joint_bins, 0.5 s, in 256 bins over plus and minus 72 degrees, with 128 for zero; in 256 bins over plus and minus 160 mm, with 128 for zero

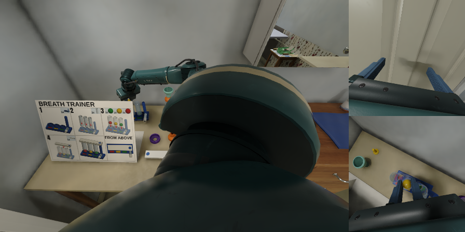R joints 55 62 -67 71 -118 54 37, 566 -512 135, 42 -17 -89, -39 -92 -1, 22. L joints 5 61 69 141 -118 91 25, 318 465 610, 96 27 -7, 27 -96 0, 110. Torso joints 505. Base. Head -65 46. Camera 64 -73 635, 30 -63 -72, -90 -43 0

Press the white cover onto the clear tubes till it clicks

128 128 128 128 128 128 128 82 128 128 128 128 128 128 128 255 128 128 128 128 128 128
